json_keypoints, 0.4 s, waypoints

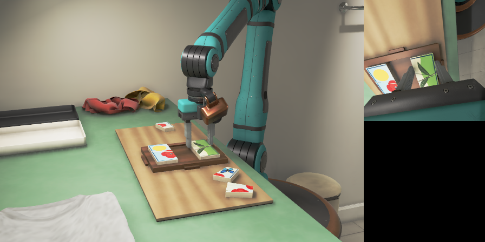R 208 360 37, 0 0 -100, -93 -37 0, 52. Camera 146 1482 459, 9 -95 -31, -100 -10 -1
{"arm": {"points": [208.1, 360.1, 157.1, 241.5, 373.9, 37.1, 174.4, 346.9, 37.1]}}

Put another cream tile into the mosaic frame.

{"arm": {"points": [208.8, 360.5, 157.1, 250.8, 377.6, 36.8, 165.2, 343.2, 37.4]}}
